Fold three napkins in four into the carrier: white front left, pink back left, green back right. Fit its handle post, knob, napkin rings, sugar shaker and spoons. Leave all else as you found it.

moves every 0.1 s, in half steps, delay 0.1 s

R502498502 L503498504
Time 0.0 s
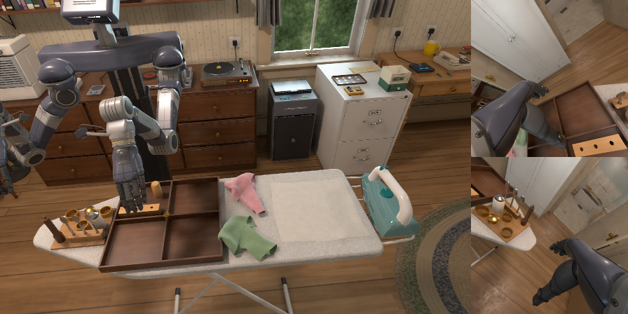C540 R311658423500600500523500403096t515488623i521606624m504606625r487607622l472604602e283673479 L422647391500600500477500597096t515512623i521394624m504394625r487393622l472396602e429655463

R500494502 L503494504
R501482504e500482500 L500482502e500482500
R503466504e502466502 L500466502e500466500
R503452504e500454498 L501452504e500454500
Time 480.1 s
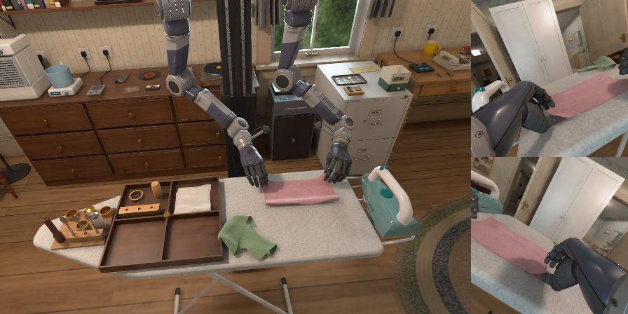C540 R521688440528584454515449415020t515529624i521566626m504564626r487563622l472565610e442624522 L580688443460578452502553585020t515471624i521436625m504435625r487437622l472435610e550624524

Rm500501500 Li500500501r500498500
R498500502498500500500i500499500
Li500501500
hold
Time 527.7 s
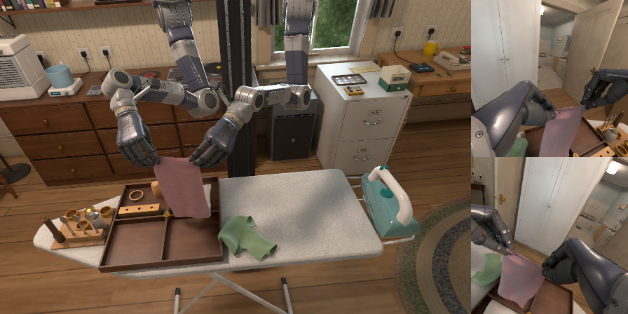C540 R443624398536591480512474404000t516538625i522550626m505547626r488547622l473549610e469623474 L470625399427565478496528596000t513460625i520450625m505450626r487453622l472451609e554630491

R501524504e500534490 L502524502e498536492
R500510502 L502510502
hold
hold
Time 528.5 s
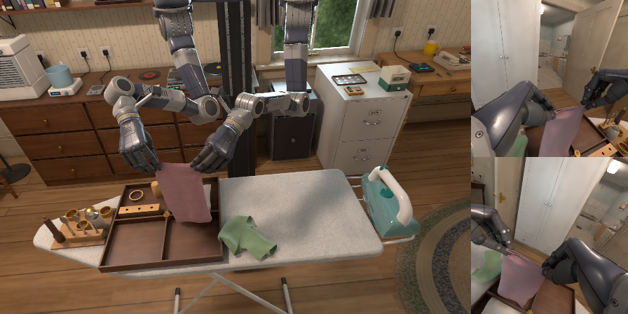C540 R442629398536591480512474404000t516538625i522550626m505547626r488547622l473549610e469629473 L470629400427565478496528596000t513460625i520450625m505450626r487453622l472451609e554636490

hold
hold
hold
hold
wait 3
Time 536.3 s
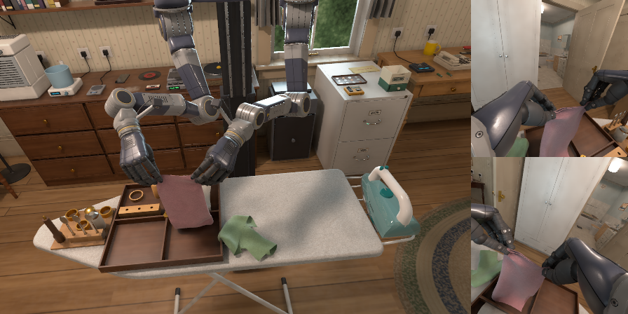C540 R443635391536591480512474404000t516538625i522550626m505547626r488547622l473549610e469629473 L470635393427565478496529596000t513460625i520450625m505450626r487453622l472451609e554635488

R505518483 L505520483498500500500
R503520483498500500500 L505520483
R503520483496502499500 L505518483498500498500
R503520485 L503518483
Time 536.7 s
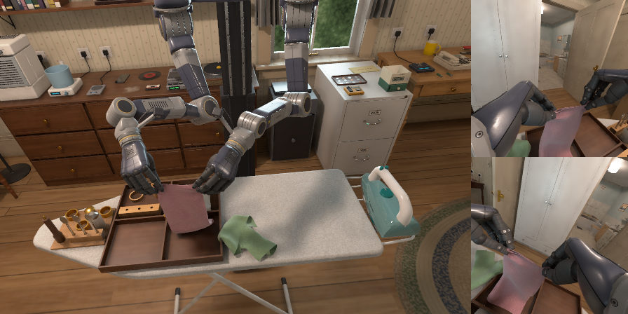C540 R444640387536591479513473405000t516538625i522550626m505547626r488547622l473549610e468630473 L471640389427565477496529595000t513460625i520450625m505450626r487453622l472451609e554635486

R503518485498500500500 L503518483498498498500
R503518483 L503520483
R505518483496500501500 L505518483498500498500
R505518483 L505518483498500498500
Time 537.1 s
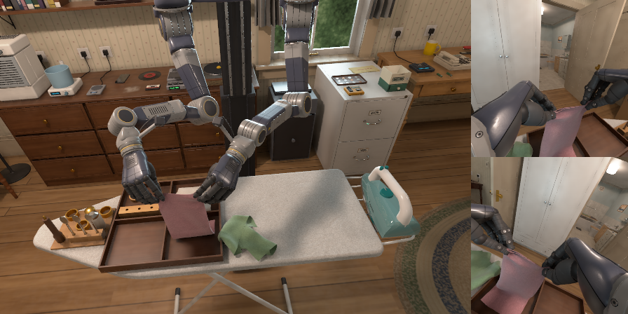C540 R444644383537590478512472405000t516538625i522550626m505547626r488547622l473549610e468630473 L471645384428566476496531595000t513460625i520450625m505450626r487453622l472451609e554633484

R505518483498500500500 L505520485498500498500
R505518483 L503520485498500498500
R505518483496500501500 L505518483498498498500
R503518483e504494489 L505518483
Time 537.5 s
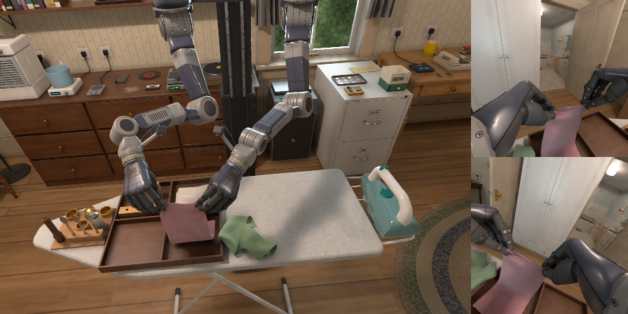C540 R445649378536590476512470405000t516538625i522550626m505547626r488547622l473549610e468629472 L472649380429566475497532595000t513460625i520450625m505450626r487453622l472451609e554632481

R503520485 L505518485498500498500
R505520485498500498500 L505518485
R503518483 L505518483498498500500
R503518483496502501500 L503518483496498499500
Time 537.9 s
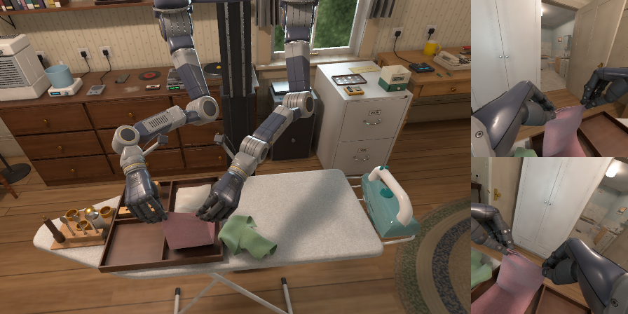C540 R446654374537589475512468406000t516538625i522550626m505547626r488547622l473549610e468628471 L473654376430567474497534594000t513460625i520450625m505450626r487453622l472451609e554630477

R505518483 L501520485
R505518485498500500500 L503518483498500498500
R503518483496500501500 L505518483498500498500
R503518483 L505518483498500498500
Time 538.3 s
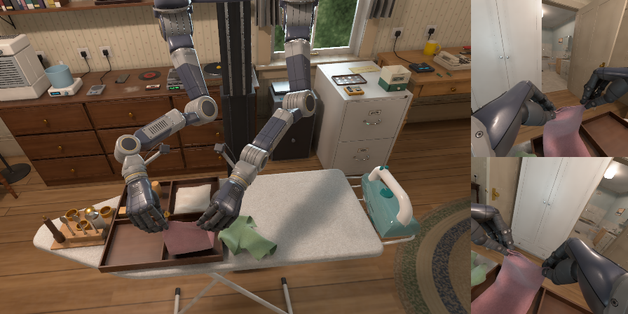C540 R447658369537589473512467407000t516538625i522550626m505547626r488547622l473549610e467628469 L473658371431567472497536593000t513460625i520450625m505450626r487453622l472451609e554627473

R505518483498500498500 L505518483498500498500
R505518483496500499500 L503518483496498499500
R503518483 L503518483496498499500
R503516483496500501500 L503516485496500499500
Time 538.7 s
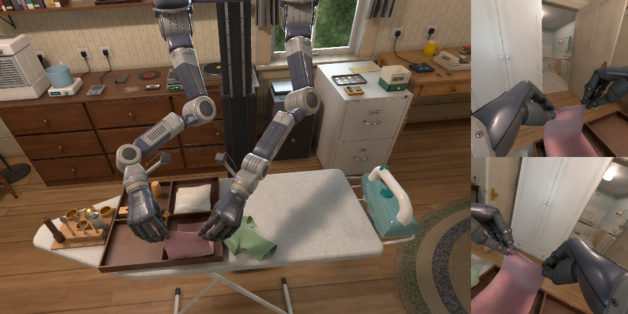C540 R447663365537588471512464407000t516538625i522550626m505547626r488547622l473549610e466626467 L474663366432567470497538593000t513460625i520450625m505450626r487453622l472451609e554622467

R503514483494500501500 L505512483495500497500
R503512485 L504512487
R502508491 L503506493498498498500
R502502498498500498500 L502502500
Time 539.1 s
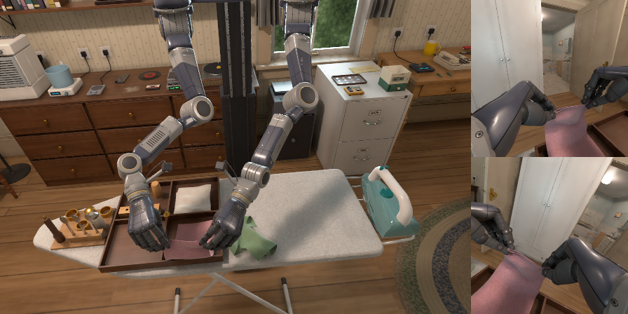C540 R448666360537587468512462408000t516538625i522550626m505547626r488547622l473549610e464625465 L475667362433567469497540592000t513460625i520450625m505450626r487453622l472451609e551615461

hold
L503496504
hold
hold
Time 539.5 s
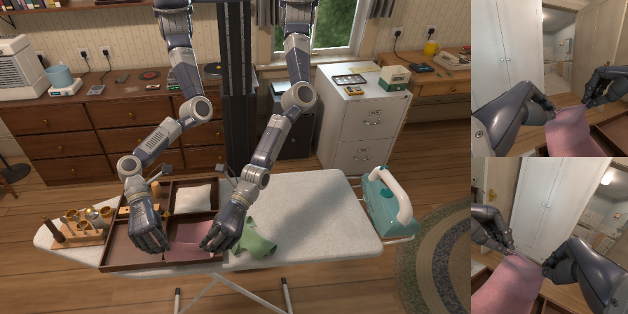C540 R448667360537587468512461409000t516538625i522550626m505547626r488547622l473549610e464625464 L475667361433567468497541591000t513460625i520450625m505450626r487453622l472451609e550615460

hold
hold
L502496508
hold
hold
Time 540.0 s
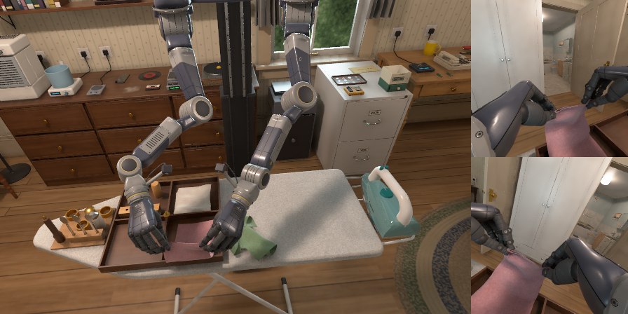C540 R448667360537587468512461409000t516538625i522550626m505547626r488547622l473549610e464625464 L475667361433567468497541591000t513460625i520450625m505450626r487453622l472451609e550615461

hold
R502498508 L500498510
R503498514 L500498518500500498500
R502498520498502502500 L501498526
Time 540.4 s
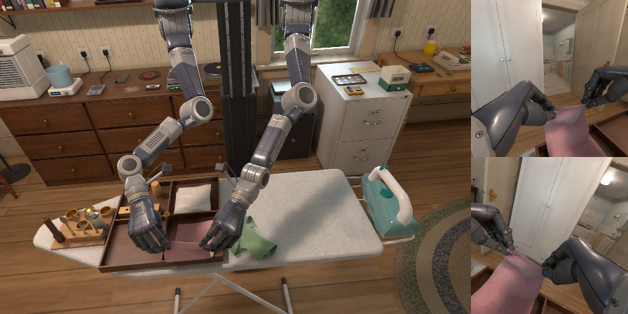C540 R448667361537587468512461409000t516538625i522550626m505547626r488547622l473549610e464625465 L475667362433567468497541591000t513460625i520450625m505450626r487453622l472451609e550616461

R503498524 L502496528498500498500
R505498527498500502500 L500496531497500496500
R503498526 L502496528
R503500526498500500500 L502498528498498498500
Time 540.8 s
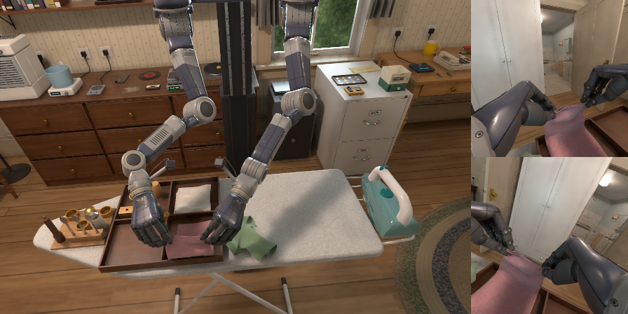C540 R448667365536587466512460409000t516538625i522550626m505547626r488547622l473549610e466628469 L475667368435568467498542591000t513460625i520450625m505450626r487453622l472451609e552623469

R503500526498500500500e510508518 L501498526497498496500
R503502528498500502500e510508518 L502500528499498496500
R505504526 L502502528499498496500
R503508526498500500500 L503508528499498496500
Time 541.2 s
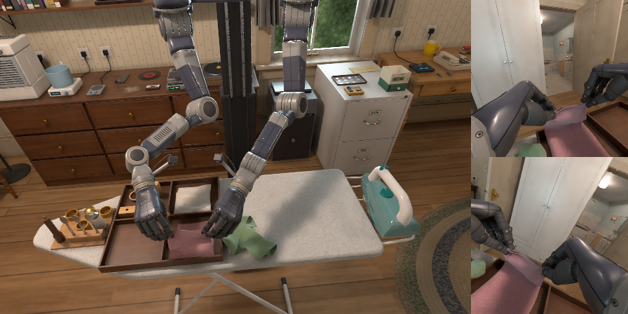C540 R449668371535587465512459410000t516538625i522550626m505547626r488547622l473549610e468631474 L475667373437570465497543590000t513460625i520450625m505450626r487453622l472451609e548630478

R503508526498502500500 L503508526497498496500
R505510524 L501508524497498496500
R505510524498500502500 L500508522499498496500
R503510524 L502510522499498496500
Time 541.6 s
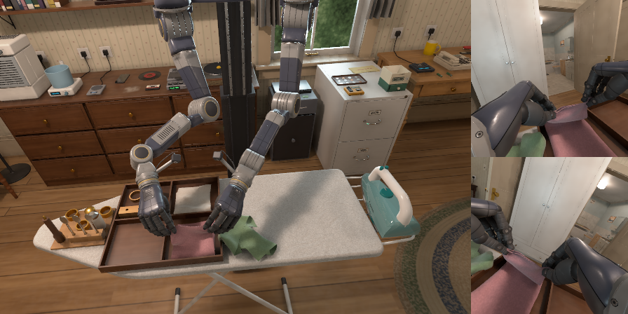C540 R449670376534587464511458410000t516538625i522550626m505547626r488547622l473549610e468633480 L476670378440571464497544590000t513460625i520450625m505450626r487453622l472451609e545634486

R500512522498500500500 L503510524499498496500
R502514522 L503512524499498496500
R502514522498500500500 L502514522
R502514522 L502514520497498496500
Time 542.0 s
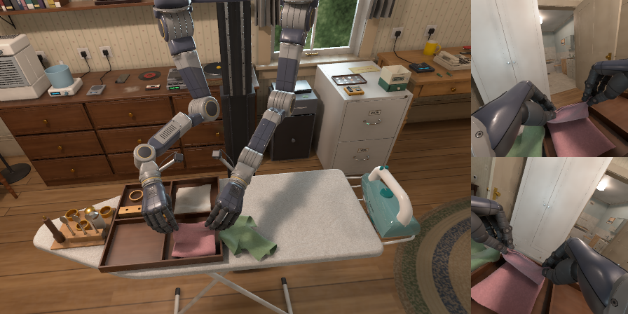C540 R449673380533587463512457410000t516538625i522550626m505547626r488547622l473549610e467636486 L476673382442573463497544590000t513460625i520450625m505450626r487453622l472451609e541636493

R502514520498502502500 L500514520
R502514520 L500514522499498496500
R502514520 L502514520499498496500
R502514520498500500500 L500516520499500496500
